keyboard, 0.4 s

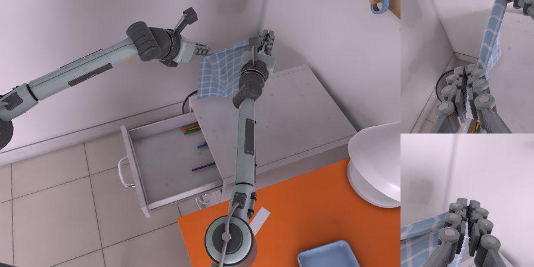R 185 583 688, 32 9 94, 95 0 -32, 3. L 2 574 629, 49 64 60, 78 -1 -63, 3. Camera 962, -1 85 53, 100 1 0

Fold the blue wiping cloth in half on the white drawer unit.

R> d2 f6 s5 k2 j1 z2 L> d3 f6 s5 z2
